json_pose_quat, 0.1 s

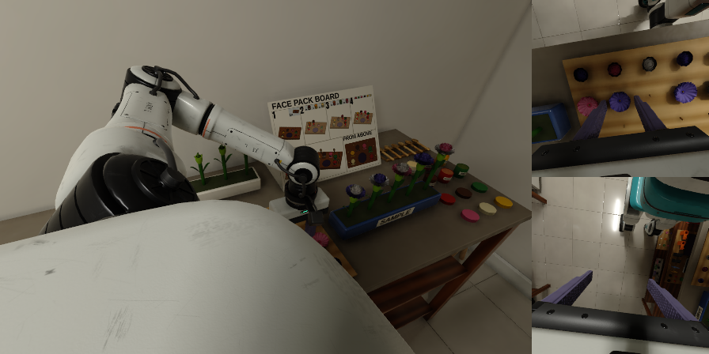R 332 -169 372, 0 0 -100, 0 100 0, 128. L 319 436 41, 0 0 -100, -100 -1 0, 64. Base. Head 69 39. Camera 101 80 602, 28 72 -63, 93 -36 0
{"right": {"position": [0.332, -0.169, 0.372], "rotation": [0.000, 0.000, 1.000, 0.001], "gripper": 0.128}, "left": {"position": [0.319, 0.436, 0.041], "rotation": [0.000, 0.711, -0.703, 0.000], "gripper": 0.064}, "base": [0.000, 0.000, 0.000], "head": [1.201, 0.680]}

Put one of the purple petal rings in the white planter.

{"right": {"position": [0.331, -0.169, 0.372]}, "left": {"position": [0.319, 0.436, 0.032], "rotation": [0.000, 0.715, -0.700, 0.001]}}
